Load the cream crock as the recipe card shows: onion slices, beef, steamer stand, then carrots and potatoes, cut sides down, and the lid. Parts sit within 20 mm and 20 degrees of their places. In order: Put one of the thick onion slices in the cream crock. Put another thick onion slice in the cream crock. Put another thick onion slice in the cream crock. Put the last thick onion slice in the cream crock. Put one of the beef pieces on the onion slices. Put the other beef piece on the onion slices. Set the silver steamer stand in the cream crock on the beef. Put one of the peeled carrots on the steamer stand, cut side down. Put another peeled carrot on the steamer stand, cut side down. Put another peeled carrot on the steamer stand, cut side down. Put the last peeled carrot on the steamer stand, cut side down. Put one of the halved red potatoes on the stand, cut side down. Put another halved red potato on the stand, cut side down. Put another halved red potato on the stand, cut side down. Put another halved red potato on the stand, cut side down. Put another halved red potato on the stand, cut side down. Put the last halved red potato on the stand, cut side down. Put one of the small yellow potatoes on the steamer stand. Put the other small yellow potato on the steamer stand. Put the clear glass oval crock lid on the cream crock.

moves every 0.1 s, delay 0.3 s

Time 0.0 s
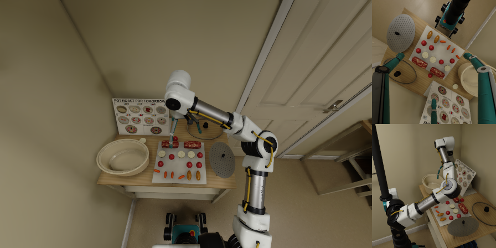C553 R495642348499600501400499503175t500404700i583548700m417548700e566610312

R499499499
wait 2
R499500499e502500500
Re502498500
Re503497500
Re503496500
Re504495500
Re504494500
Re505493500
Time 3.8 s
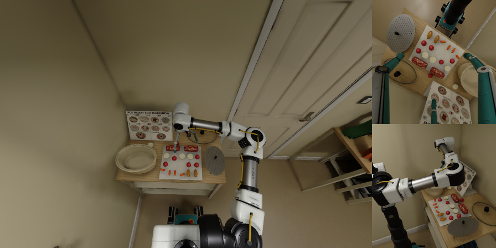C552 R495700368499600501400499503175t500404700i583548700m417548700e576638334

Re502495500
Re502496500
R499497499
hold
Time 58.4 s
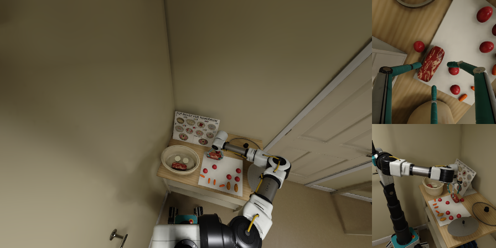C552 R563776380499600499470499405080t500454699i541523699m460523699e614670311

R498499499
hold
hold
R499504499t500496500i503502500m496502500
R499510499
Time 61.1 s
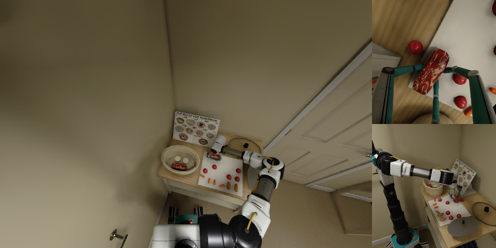C552 R563789380499600499470499404046t500462698i519519697m483517696e611676312

Ri490473493m508479494
Rt500532492i490474493m506479495
Ri491474493m505479495
R499497499
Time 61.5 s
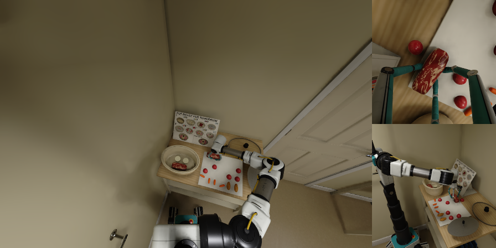C552 R563789380499600499470499404046t500459698i520516697m483515696e611676311

Ri493473494m503479496
hold
Ri494473494m501479496
hold
Rm500478496
hold
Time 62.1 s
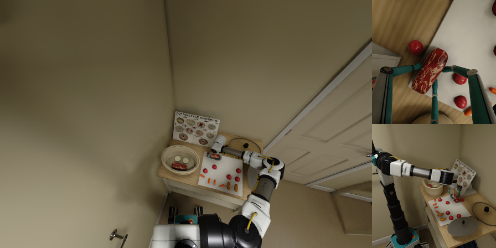C552 R563789380499600499470499404047t500458698i520515697m482513696e611676311

R498494499
R498488499
R498477499
R499465499
R495452499t500535492i496475494e509478496
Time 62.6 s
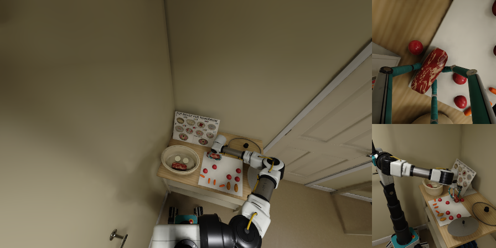C553 R563789380499600499470499404047t500457698i520514697m481512697e611676311

R488441498e507473499
R475438496501499500500e503473502
R463440495e496475508
R451448494502499500500
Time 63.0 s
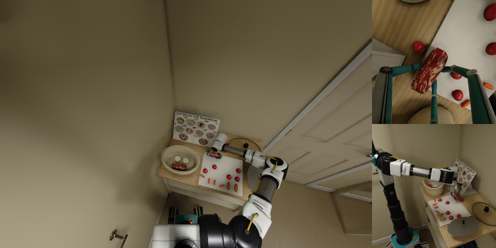C553 R562777380499600500470499405047t500457698i520514697m481512697e614670310

R441457494
R435467493502499499500
R432476492
R431484492502499500500e463496528
